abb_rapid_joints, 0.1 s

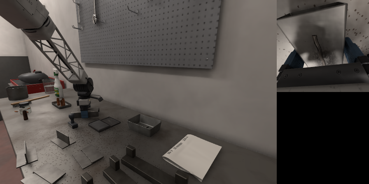R joints -38 12 26 95 0 47 75, 658 497 917, 0 0 -100, -60 -80 0, 94. Camera 266 -311 1266, 72 65 -24, 67 -74 0
MoveAbsJ [-37.9,12.0,25.7,94.8,0.1,47.3,75.0], vmax, fine, tool0;
g_MoveTo 93.6;

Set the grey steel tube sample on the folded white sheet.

MoveAbsJ [-37.9,12.0,25.8,94.9,0.0,47.2,75.0], vmax, fine, tool0;
g_MoveTo 53.6;
